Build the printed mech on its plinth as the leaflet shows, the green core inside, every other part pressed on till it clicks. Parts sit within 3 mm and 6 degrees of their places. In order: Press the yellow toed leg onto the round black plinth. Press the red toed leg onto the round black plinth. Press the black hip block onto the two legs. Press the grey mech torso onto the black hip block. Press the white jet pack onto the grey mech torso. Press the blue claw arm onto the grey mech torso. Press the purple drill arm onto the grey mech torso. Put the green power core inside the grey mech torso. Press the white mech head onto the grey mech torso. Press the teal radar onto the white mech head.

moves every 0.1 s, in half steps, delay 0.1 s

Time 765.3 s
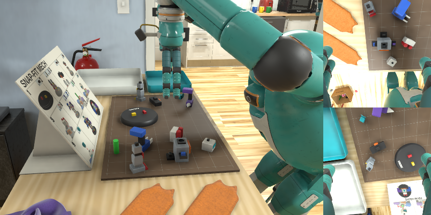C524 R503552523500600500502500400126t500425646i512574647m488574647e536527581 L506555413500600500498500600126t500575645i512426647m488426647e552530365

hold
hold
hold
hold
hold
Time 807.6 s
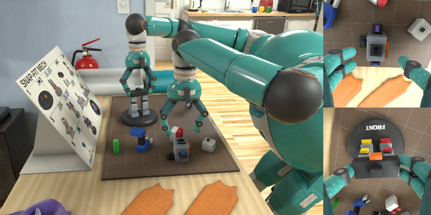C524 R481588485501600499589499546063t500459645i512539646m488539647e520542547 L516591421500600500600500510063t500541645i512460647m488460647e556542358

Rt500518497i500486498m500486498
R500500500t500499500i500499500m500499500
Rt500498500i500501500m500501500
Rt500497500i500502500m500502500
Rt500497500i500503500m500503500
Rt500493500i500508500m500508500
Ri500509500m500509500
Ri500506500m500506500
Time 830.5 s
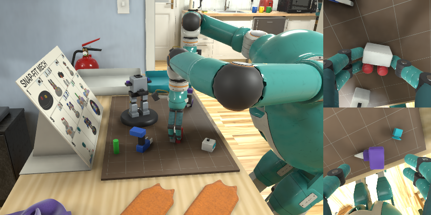C524 R529590522501600500524500597082t500450645i512549647m488548647e543539595 L514608446500600500521500598036t500527646i512473647m488473647e538544376

L500500500t500474489i500518494m500519494
Lt500467485i500525491m500525491
hold
Lm500525491
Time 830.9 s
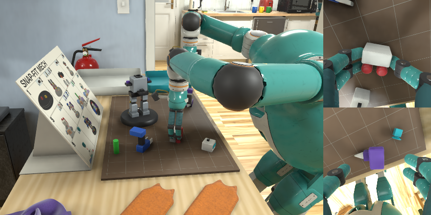C524 R529590522501600500524500597082t500450645i512549647m488548647e543539595 L514608446500600500521500598033t500524645i512474646m488474646e538544376

Lt500470486i500525491
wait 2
L500492500
L500486500
L500480500
L502478500502502500500
L500474500500506500500
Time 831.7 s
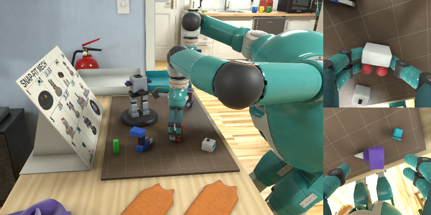C524 R529590522501600500524500597082t500450645i512549647m488548647e543539595 L514605446500600500521500598033t500524645i512474646m488474646e538543376

L498470500500512500500
L495470505500518500500
L493470505498518500500
L490470510498520500500
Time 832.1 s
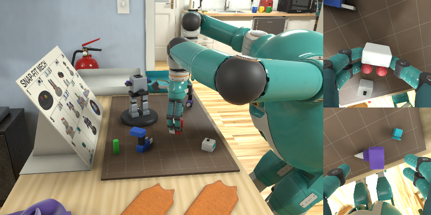C524 R529590522501600500524500597082t500450645i512549647m488548647e543539595 L514599446500600500530500596033t500524645i512474646m488474646e539540376

L484470515500520500500
L479472520500520500500e488486524
L476472523500522500500e486484527
L476474523498522500500
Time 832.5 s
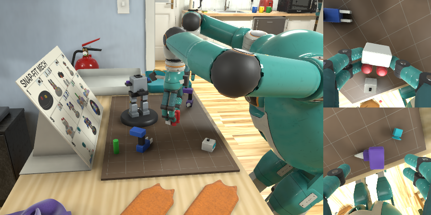C524 R529590522501600500524500597082t500450645i512549647m488548647e543539595 L511593450500600500543501590033t500524645i512474646m488474646e537538380

L476474525498522500500
L474476525500522500500
L472470527500522502500
L472470527498522502500
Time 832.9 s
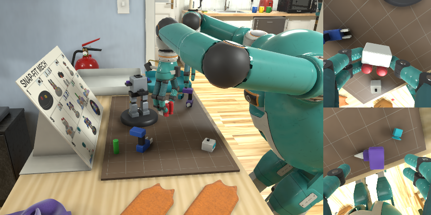C524 R529590522501600500524500597082t500450645i512549647m488548647e543539595 L505587455500600499558501582033t500524645i512474646m488474646e533536386

L472472527498522500500
L470472528500522500500
L470472526500520500500
L472474523500518500500
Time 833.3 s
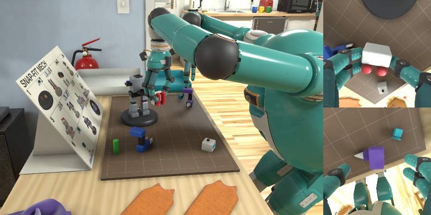C524 R529590522501600500524500597082t500450645i512549647m488548647e543539595 L499581461499600498571502571033t500524645i512474646m488474646e530534394

L474474523498518502500
L476476525498518502500
L476478525500516500500
L478482524500508500500
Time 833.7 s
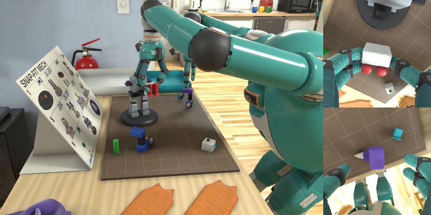C524 R529590522501600500524500597082t500450645i512549647m488548647e543539595 L493575466499600498580502560033t500524645i512474646m488474646e528532402

L480488524
L484496523
L486500523
L487502520
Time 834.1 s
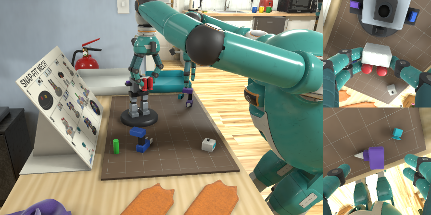C524 R529590522501600500524500597082t500450645i512549647m488548647e543539595 L489572471499600498582502557033t500524645i512474646m488474646e526531410

L489502520
L491502516
L494502511
L495502507
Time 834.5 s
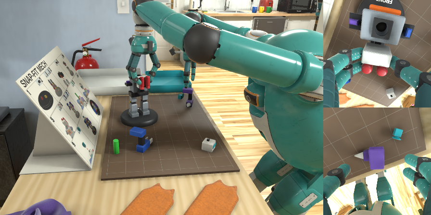C524 R529590522501600500524500597082t500450645i512549647m488548647e543539595 L486573475499600498582502557033t500524645i512474646m488474646e526531415

hold
L500500500
hold
L500500500
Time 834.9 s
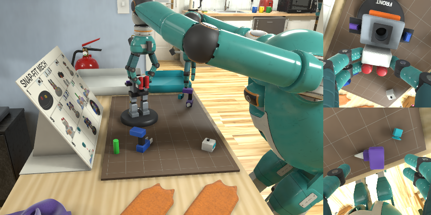C524 R529590522501600500524500597082t500450645i512549647m488548647e543539595 L486573476499600498582502557033t500524645i512474646m488474646e526531416

L498502502502502500500
L497506505
L497508505502500500500
L498506502
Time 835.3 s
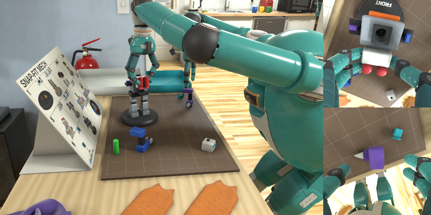C524 R529590522501600500524500597082t500450645i512549647m488548647e543539595 L485574477499600499582502557033t500524645i512474646m488474646e525531416

L500504500
L500504500
L500504500
L502504500
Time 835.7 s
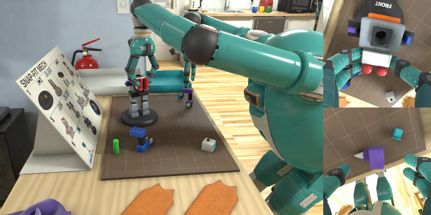C524 R529590522501600500524500597082t500450645i512549647m488548647e543539595 L485575477499600499582502557033t500524645i512474646m488474646e525532416

Lt500471487m500526490
L500502498
L500504500
L500504500
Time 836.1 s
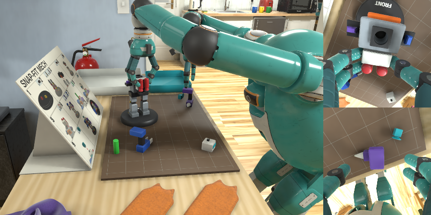C524 R529590522501600500524500597082t500450645i512549647m488548647e543539595 L485575477499600499582502557033t500524645i512474646m488474646e525532416

L500504500
L500504500
L500504500
hold
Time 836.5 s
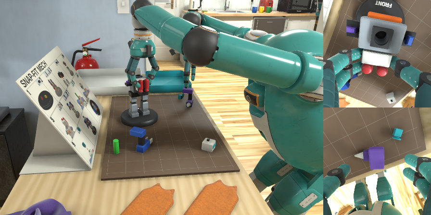C524 R529590522501600500524500597082t500450645i512549647m488548647e543539595 L485576477499600499582502557033t500524645i512474646m488474646e525533415

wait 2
L500504500
hold
L500506500
L498508500
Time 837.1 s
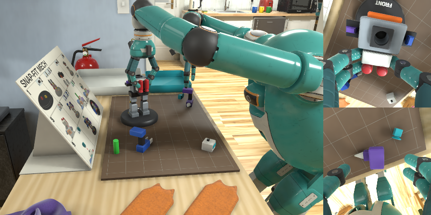C524 R529590522501600500524500597082t500450645i512549647m488548647e543539595 L485576477499600499582502557033t500524645i512474646m488474646e525533415

L500508500
L500508500
L500510500
L500510500500500498500
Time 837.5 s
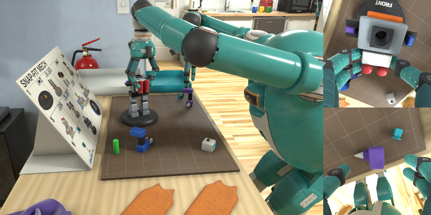C524 R529590522501600500524500597082t500450645i512549647m488548647e543539595 L485577477498600499582502557033t500524645i512474646m488474646e525533415

L500510502
L500510502
L500510500
hold
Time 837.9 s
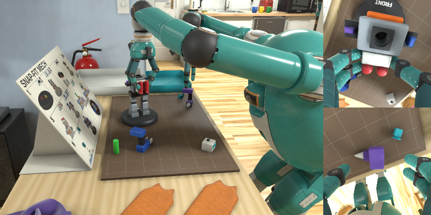C524 R529590522501600500524500597082t500450645i512549647m488548647e543539595 L485578477499600499582501557033t500524645i512474646m488474646e525534415

hold
L500508500
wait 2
L498504500
L498502500
L500500500
